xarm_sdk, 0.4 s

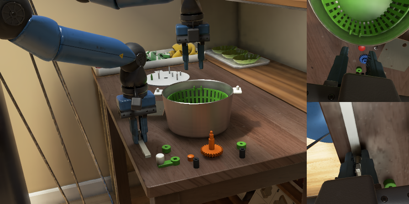R 277 -117 18, 0 0 -100, 100 2 0, 14. L 486 6 164, 0 1 -100, -96 28 0, 33. Base. Camera 129 -961 447, 21 91 -36, 96 -25 -8
right.set_servo_cartesian([277.1, -116.8, 18.4, -179.9, 0.2, 91.0])
right.set_gripper_position(129)
left.set_servo_cartesian([485.7, 6.4, 163.7, 179.8, 0.5, -106.3])
left.set_gripper_position(302)
base.move(0.0, 0.0, 0.0)

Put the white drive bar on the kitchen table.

right.set_servo_cartesian([276.3, -117.4, 14.2, -179.8, 0.1, 91.0])
right.set_gripper_position(0)
left.set_servo_cartesian([486.7, -17.9, 163.1, 180.0, 0.1, -112.0])
base.move(0.1, 0.2, 0.0)
